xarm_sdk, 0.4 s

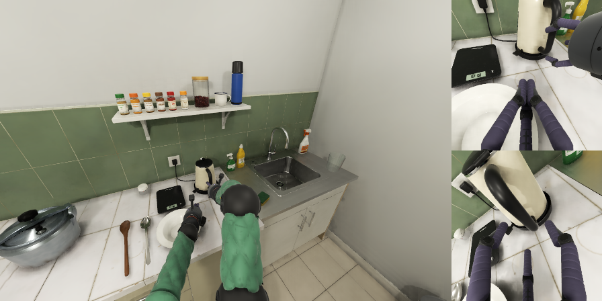R 345 -754 122, 57 -67 -48, -76 -65 1, 71. L 362 -598 118, 37 -85 -37, -72 -52 47, 2. Camera 4 -91 767, 31 -83 -46, -94 -35 0
right.set_servo_cartesian([344.7, -753.8, 122.4, 179.3, -61.2, -48.7])
right.set_gripper_position(591)
left.set_servo_cartesian([362.0, -597.7, 118.0, 128.8, -53.3, -9.3])
left.set_gripper_position(15)

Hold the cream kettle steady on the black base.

right.set_servo_cartesian([378.1, -793.9, 92.7, 179.7, -61.6, -49.1])
right.set_gripper_position(466)
left.set_servo_cartesian([362.1, -598.2, 117.7, 128.8, -53.3, -9.3])
left.set_gripper_position(0)
